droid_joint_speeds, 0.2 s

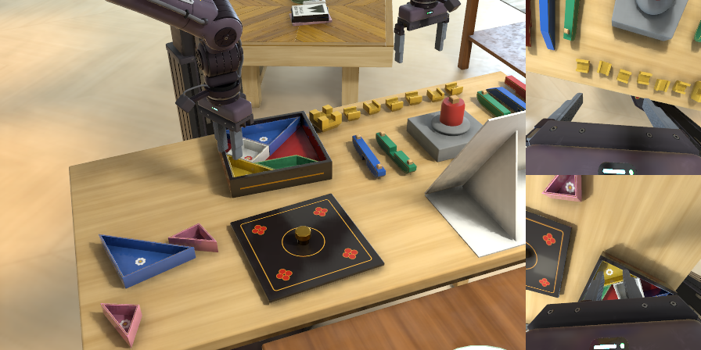R joints 90 28 -127 118 -56 -17 66, 315 -110 879, 0 0 -100, -95 -33 0, 33. L joints 83 114 -118 123 -58 -16 94, 204 449 904, 0 0 -100, 0 -100 0, 110. Torso joints 831. Base. Camera 1267 -450 1557, -74 32 -60, 44 90 -7

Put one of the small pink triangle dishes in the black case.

[0.04, 0.74, 0.10, -0.28, -0.05, 0.25, -1.92, 0.99, 0.00, 0.02, 0.03, 0.02, -0.04, 0.01, 0.01, 0.00, -0.010, 0.000, 0.000, 0.00]
